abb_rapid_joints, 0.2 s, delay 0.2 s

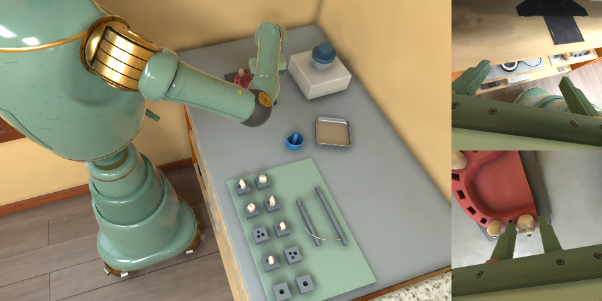R joints 45 37 -50 83 89 -111 17, 482 -283 942, 0 0 -100, 77 -63 0, 35. L joints -12 21 -36 97 -143 39 -54, 267 32 804, 32 -69 -65, -86 -50 11, 110. Torso joints 464. Base. Camera -229 -713 1787, 42 36 -83, 64 -77 -1
T_ROB_R: MoveAbsJ [44.5,37.4,-49.6,82.7,89.4,-110.9,16.8], vmax, fine, tool0;
T_ROB_R: g_MoveTo 35.4;
T_ROB_L: MoveAbsJ [-11.5,20.8,-36.1,96.7,-142.8,38.6,-54.0], vmax, fine, tool0;
T_ROB_L: g_MoveTo 110.0;
Set_torso [463.9];
Set_base [0.0,0.0,0.0];

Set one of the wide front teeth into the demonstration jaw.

T_ROB_R: MoveAbsJ [45.1,43.5,-49.3,91.4,96.0,-115.3,27.0], vmax, fine, tool0;
T_ROB_L: MoveAbsJ [-11.6,20.7,-36.1,96.7,-143.0,38.6,-54.0], vmax, fine, tool0;
